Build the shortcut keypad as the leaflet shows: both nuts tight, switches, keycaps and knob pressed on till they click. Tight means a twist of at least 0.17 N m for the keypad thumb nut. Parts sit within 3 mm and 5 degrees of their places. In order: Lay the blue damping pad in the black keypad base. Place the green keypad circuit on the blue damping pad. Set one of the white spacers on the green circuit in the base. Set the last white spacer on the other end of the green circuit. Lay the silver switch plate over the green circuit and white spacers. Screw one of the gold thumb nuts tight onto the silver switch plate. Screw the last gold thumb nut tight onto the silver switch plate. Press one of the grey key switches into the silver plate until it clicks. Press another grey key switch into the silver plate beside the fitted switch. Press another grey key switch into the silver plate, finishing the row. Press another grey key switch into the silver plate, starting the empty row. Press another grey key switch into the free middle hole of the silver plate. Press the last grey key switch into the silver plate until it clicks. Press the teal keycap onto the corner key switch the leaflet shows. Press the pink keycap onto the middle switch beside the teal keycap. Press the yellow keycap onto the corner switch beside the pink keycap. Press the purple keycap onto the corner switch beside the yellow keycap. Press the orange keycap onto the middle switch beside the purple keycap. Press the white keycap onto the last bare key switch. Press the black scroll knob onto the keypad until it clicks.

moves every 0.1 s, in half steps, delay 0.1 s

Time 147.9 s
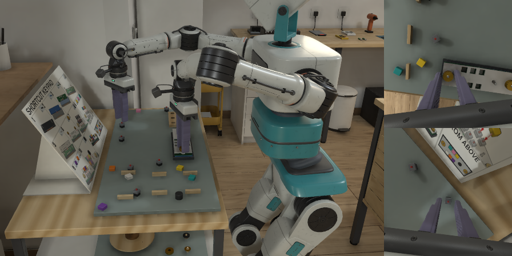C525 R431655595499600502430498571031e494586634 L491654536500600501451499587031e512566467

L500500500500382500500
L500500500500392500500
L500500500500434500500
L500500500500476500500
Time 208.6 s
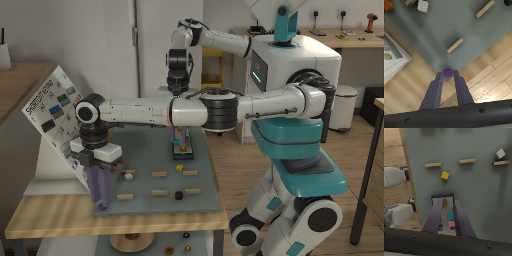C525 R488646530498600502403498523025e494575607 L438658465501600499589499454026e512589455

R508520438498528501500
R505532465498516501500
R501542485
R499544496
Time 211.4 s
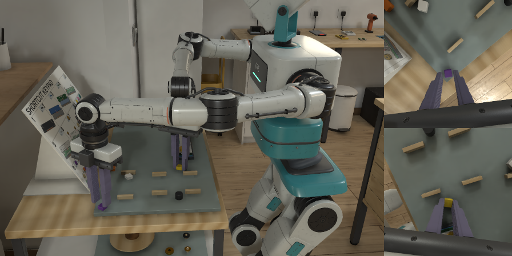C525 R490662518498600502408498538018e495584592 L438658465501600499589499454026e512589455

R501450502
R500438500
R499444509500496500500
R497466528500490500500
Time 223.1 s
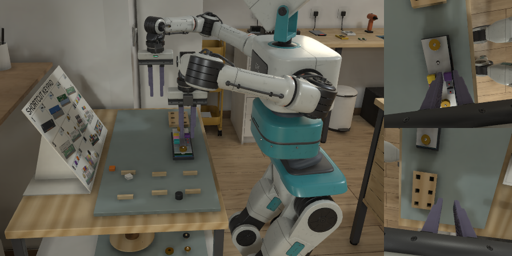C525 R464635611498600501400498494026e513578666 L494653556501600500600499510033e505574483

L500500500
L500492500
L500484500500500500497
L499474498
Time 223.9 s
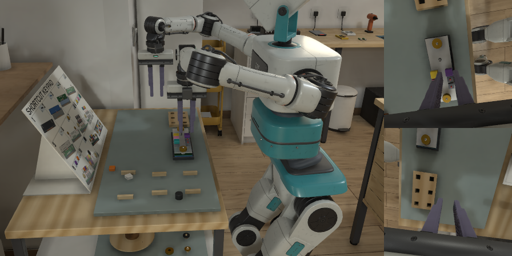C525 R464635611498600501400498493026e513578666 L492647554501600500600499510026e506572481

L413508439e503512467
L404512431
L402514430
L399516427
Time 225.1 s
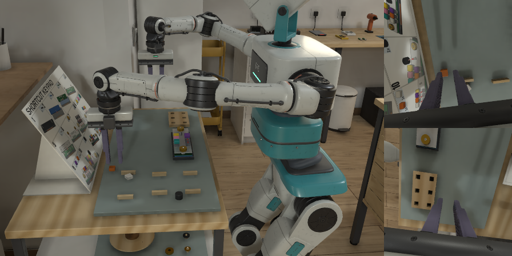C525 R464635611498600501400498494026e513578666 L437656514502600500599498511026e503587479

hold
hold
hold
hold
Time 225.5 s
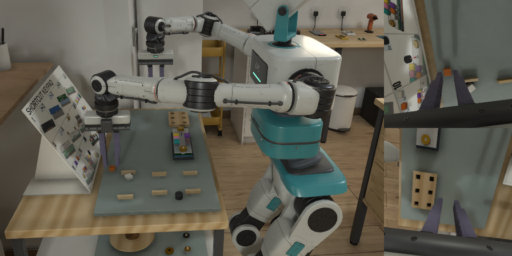C525 R464635611498600501400498494026e513578666 L436658514501600500599499510026e503588481

hold
hold
L499500503
hold
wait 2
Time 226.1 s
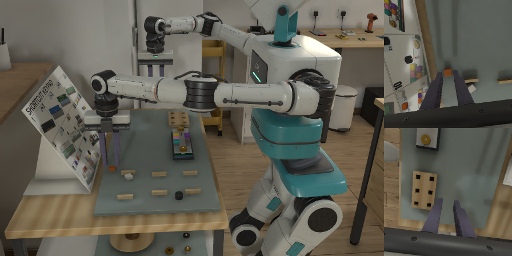C525 R464635611498600501400498494026e513578666 L436658514500600500599500510026e503588481

L500512500
L500522500500498500500
L500524500
L499518498
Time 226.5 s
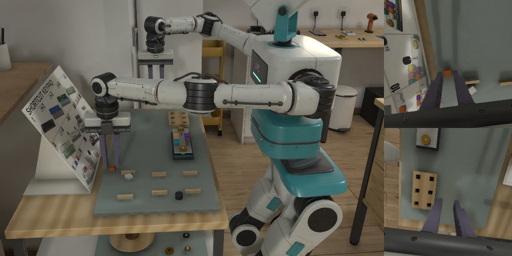C525 R464635611498600501400498493026e513578666 L436660514500600500599500511026e503589481

hold
hold
L500500500
hold
L500500500500500500495
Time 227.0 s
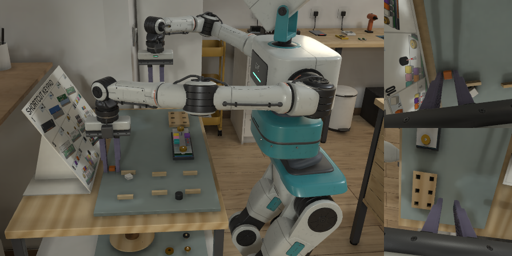C525 R464635611498600501400498494026e513578666 L436663514500600500599500511026e502590481

hold
hold
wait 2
L500500500500500500495
hold
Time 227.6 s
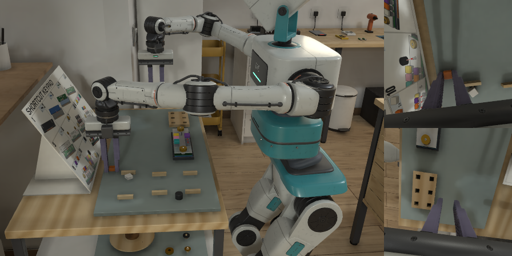C525 R464635611498600501400498494026e513578666 L436663514500600500599500511017e502590481

L500500500500500500495
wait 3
L500496500
L500492500
L500486500
L503480501
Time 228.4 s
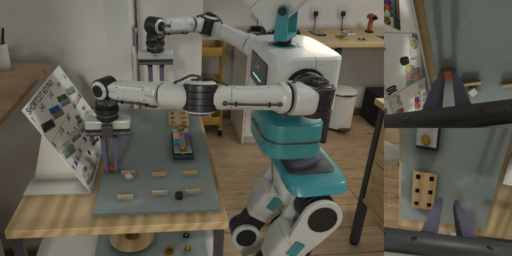C525 R464635611498600501400498494026e513578666 L436662514500600500599500511018e503590481

L517476511
L538476523
L566476539
L590476552501502497500e513464464
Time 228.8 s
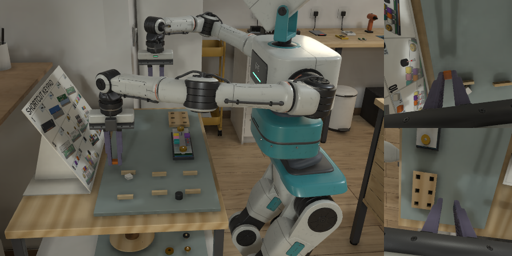C525 R464635611498600501400498494026e513578666 L440657517500600499599500511018e503586477

L601478558
L601480560
L602480562
L602480562
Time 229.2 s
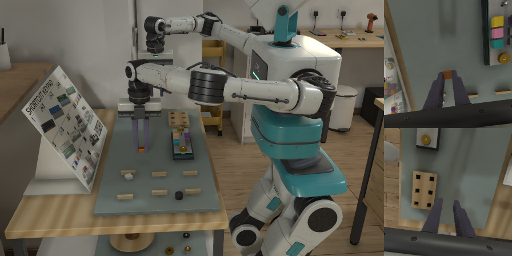C525 R464635611498600501400498493026e513578666 L461652529500600500599500510018e507579470

L604482562
L602484562
L589490556499502498500e499476528
L573498545
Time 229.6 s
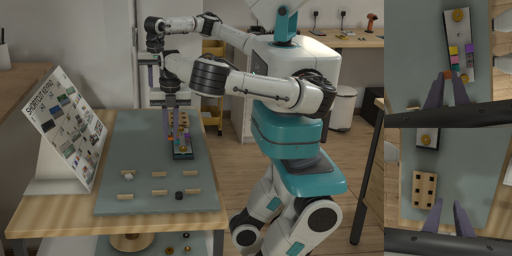C525 R464635611498600501400498494026e513578666 L483648542500600500599500510018e507574472

L548508528
L524514515
L509510507
hold
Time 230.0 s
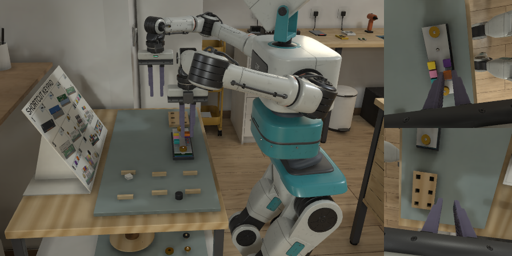C525 R464635611498600501400498494026e513578666 L495649549501600499600499510018e507572476

L500500500
hold
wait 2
L498506501
L498512501
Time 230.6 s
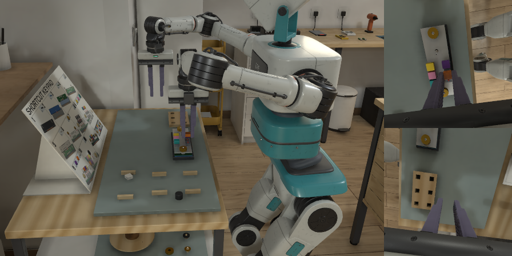C525 R464635611498600501400498493026e513578666 L495650549501600499600499510018e507572477

L498514501
L500512500
hold
L503502501
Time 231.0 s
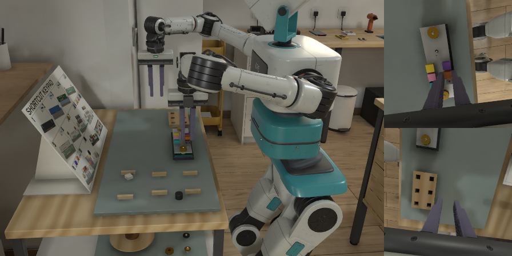C525 R464635611498600501400498494026e513578666 L495652549501600499600499510018e506573477

L501502502
L499500503
L496500501
L497500499
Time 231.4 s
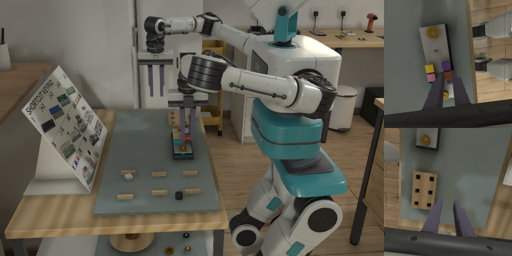C525 R464635611498600501400498494026e513578666 L495653549501600499600499510018e506573477

L499500498
L502500499
L503500501
L501500504
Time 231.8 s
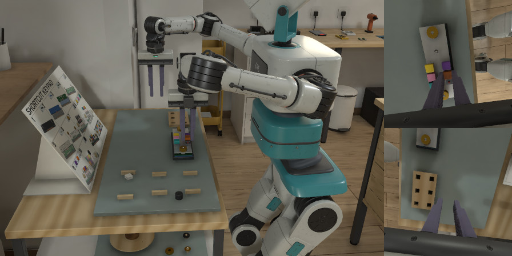C525 R464635611498600501400498494026e513578666 L495653549501600499600499510018e506573477

L499502503
L498504501
hold
hold
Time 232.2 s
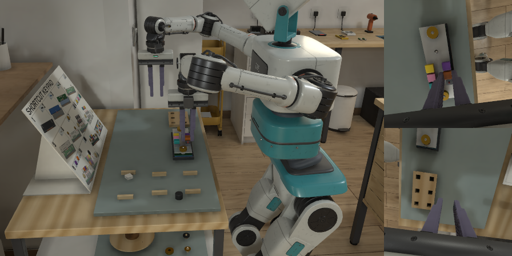C525 R464635611498600501400498494026e513578666 L495653549501600499600499510018e506574477

L500510500
L500516500
L500516500
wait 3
L498510501
L498504501
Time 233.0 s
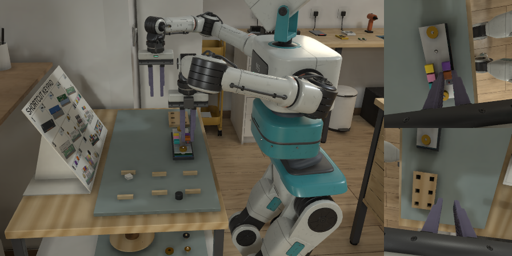C525 R465635611498600501400498493026e513578666 L495653549501600499600499510018e506574477

L498502501
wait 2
L498502501500500500515
L498502501500500500508
hold
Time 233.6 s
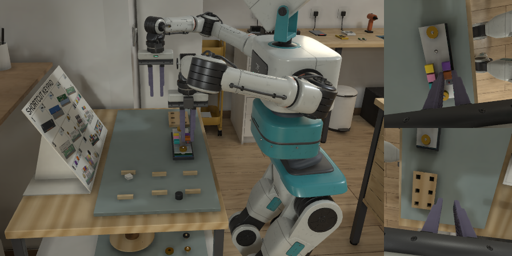C525 R464635611498600501400498494026e513578666 L495653549501600499600499510018e506574477

hold
hold
hold
L500496500
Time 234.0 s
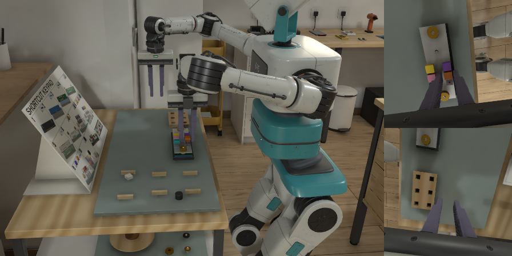C525 R464635611498600501400498494026e513578666 L494654549501600499600499510026e506574477

L500490500
L500480500
L502470499
L495470491500498500500
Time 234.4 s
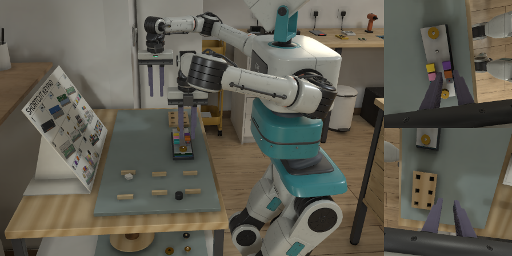C525 R464635611498600501400498493026e513578666 L494650549501600499600499510026e506573477

L480480477500494500500
L462494458500488500500
L442504437500482500500
L430510425500480500500
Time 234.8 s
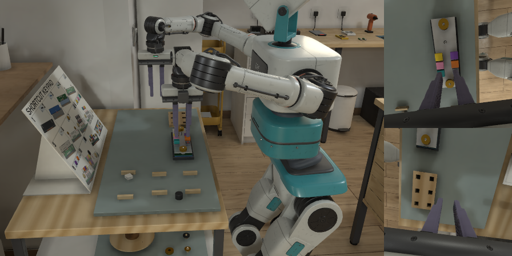C525 R464635611498600501400498493026e513578666 L488647542501600499599499516026e508572473

L425516418500478500500e513514453
L424518414500478500500e513512459
L424516414500478500500
L423516419499478503500
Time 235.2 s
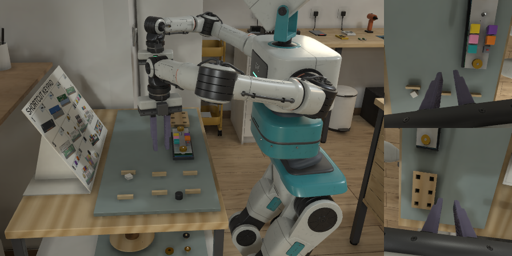C525 R464635611498600501400498494026e513578666 L472650524502600500595498532026e511575462

L424516420499478503500
L432518426498480501500
L444522437498484501500
L459524455499488503500
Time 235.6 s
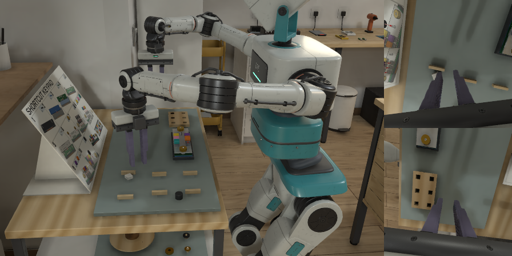C525 R464635611498600501400498494026e513578666 L456654507502600500588499547026e511579458

L476522474501492502500
L490514489
L497506497
hold
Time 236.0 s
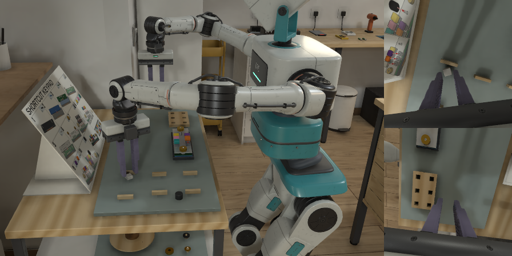C525 R464635611498600501400498494026e513578666 L452658502501600501586499551026e511583458

hold
L498500501498490501500
L498504501500482500500
L500514500500484500500
L500524500500490500500
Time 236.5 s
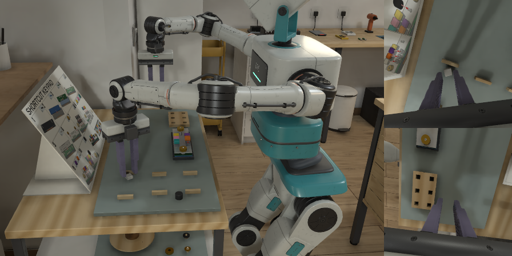C525 R464635611498600501400498494026e513578666 L451658502501600500583499556026e511583458

L500522500
L500514500
L500508500
hold
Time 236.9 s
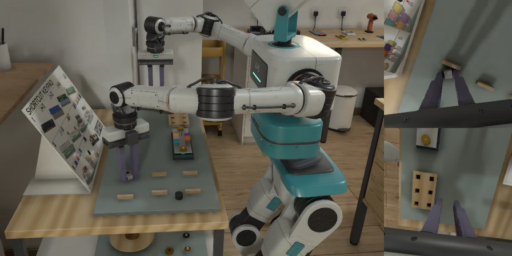C525 R464635611498600501400498493026e513578666 L451663502501600500580499561026e510585458

hold
L500502500500500500495
hold
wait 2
L500502500500500500495
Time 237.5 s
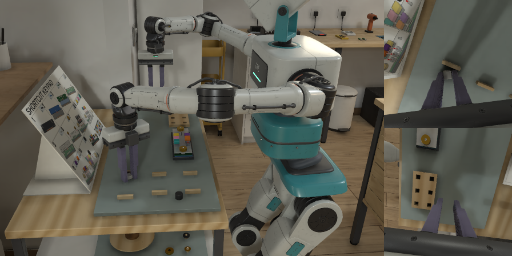C525 R464635611498600501400498493026e513578666 L451663502501600500580499561021e510585458

hold
L500502500500500500495
hold
L500498500
L500490500
L500480500
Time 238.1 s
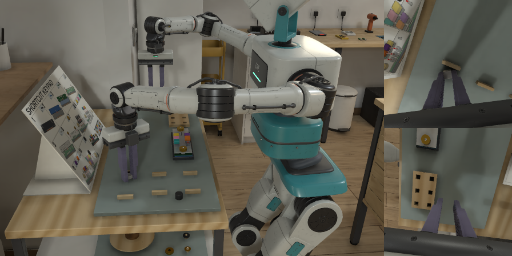C525 R464635611498600501400498494026e513578666 L451663502501600500580499561018e510585458

L500468500
L510466509500502500500
L527470524500508500500
L550476546499518498500
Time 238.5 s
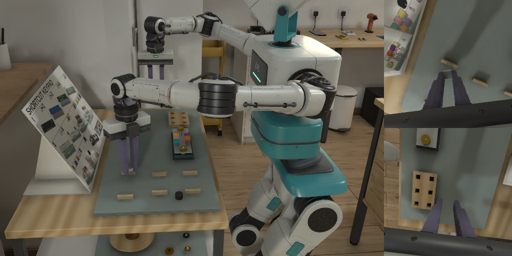C525 R464635611498600501400498494026e513578666 L453656504500600500580500559018e511582458

L573476570499526498500e505472502
L586478584500532500500e503472508
L591482585500534500500e499476515
L591484585501532497500
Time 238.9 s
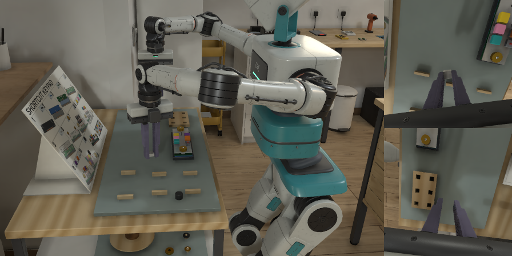C525 R464635611498600501400498494026e513578666 L469651519500600499591501541018e512576458

L589482586501532497500
L585486581501532497500
L578492573501528497500
L557502554501520497500
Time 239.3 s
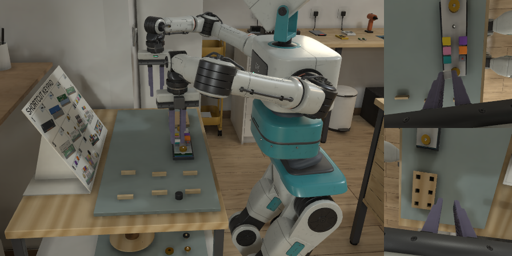C525 R464635611498600501400498493026e513578666 L486648535500600499598500521018e510572465

L533512533499512498500
L514514516502506499500
L506508504
hold
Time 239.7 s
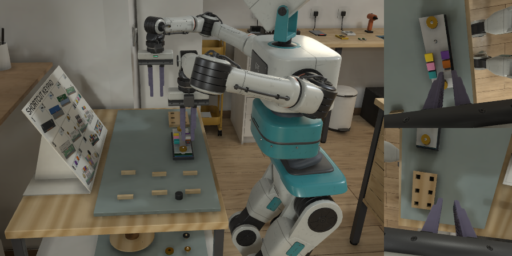C525 R464635611498600501400498493026e513578666 L495650543501600500600499510018e508572471

hold
hold
L498506501
L498512501500502500500
L500512500
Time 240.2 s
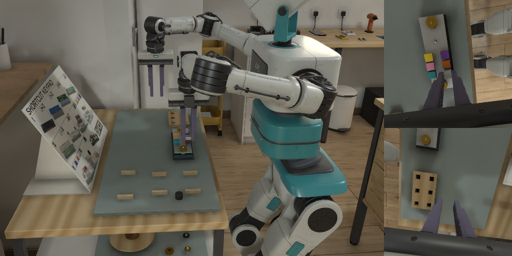C525 R464635611498600501400498493026e513578666 L495650543501600500600499510018e508573471

L500512500
L502508499
hold
L500500500
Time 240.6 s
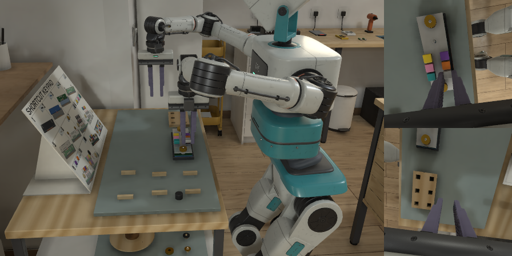C525 R464635611498600501400498494026e513578666 L495653543501600500600499509018e508574471

L498500501
L496500499
hold
L499500498
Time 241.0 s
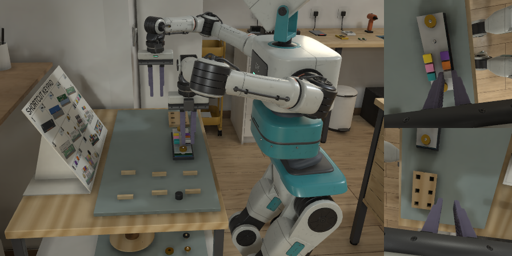C525 R464635611498600501400498494026e513578666 L495653543501600500600499509018e508574471

L501500497
L503500501
hold
L501502502
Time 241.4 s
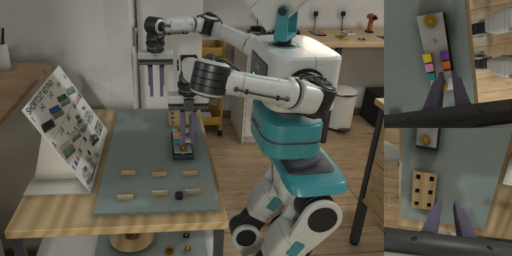C525 R464635611498600501400498494026e513578666 L495653543501600500600499509018e508574470

L498504501
L497504499
hold
hold
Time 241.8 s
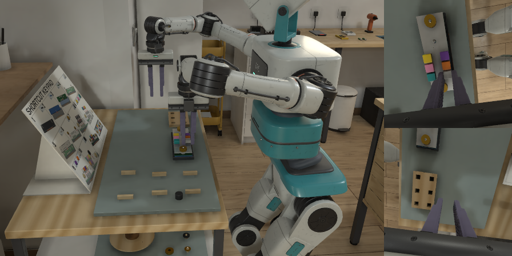C525 R464635611498600501400498494026e513578666 L495653543501600500600499509018e508574471

L500510500
L500516500
L500518500
hold
hold
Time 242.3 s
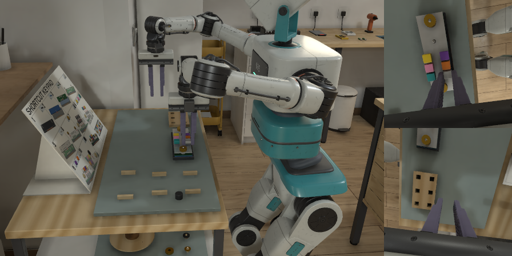C525 R465635611498600501400498493026e513578666 L495653543500600500600500509018e508575471

L499516498
L499510498
L497504499e500494506
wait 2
L498504501500500500514
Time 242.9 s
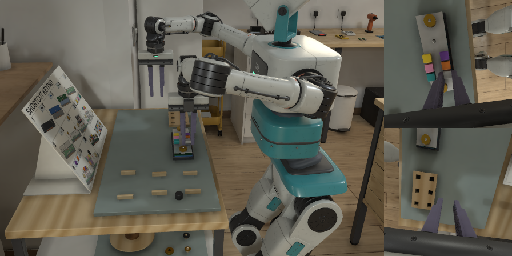C525 R464635611498600501400498494026e513578666 L495653543501600500600499509018e508574471

L498504501500500500508
hold
hold
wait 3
L500502500
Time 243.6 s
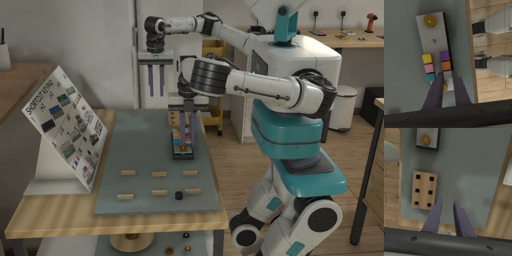C525 R464635611498600501400498494026e513578666 L495654543501600500600499509026e508574471

L502498499
L500492500
L500484500
L500474500
